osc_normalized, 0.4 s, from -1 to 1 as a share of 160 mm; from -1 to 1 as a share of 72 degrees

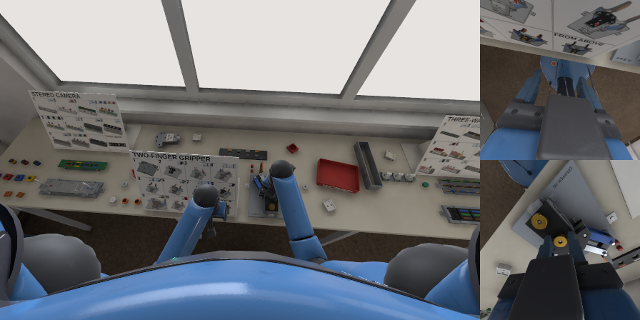R 411 -130 76, 0 0 -100, 56 83 0, 31. L 305 108 101, 0 0 -100, -5 -100 0, 72. Base. Camera 98 2 886, 51 1 -86, 2 -100 0

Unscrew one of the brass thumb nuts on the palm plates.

[0.005, 0.006, 0.004, 0.000, -0.001, -0.704, 0.33, 0.000, 0.000, 0.000, 0.000, 0.000, 0.000, -0.53, 0.000, 0.000, 0.000]
